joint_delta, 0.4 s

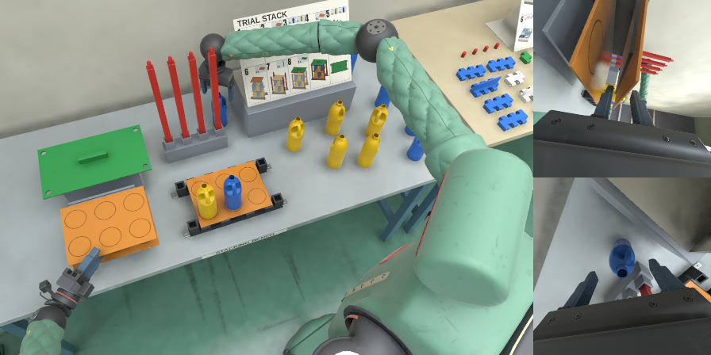R joints 93 32 -110 69 -81 74 102, 971 -240 887, 0 0 -100, -91 -41 0, 90. L joints 85 67 -123 89 29 57 132, 764 407 862, 34 -94 0, 0 0 100, 30. Torso joints 671. Base. Camera 149 414 1997, 34 -40 -85, -71 -70 4

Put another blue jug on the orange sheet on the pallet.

R500501500499500501498461 B500500500
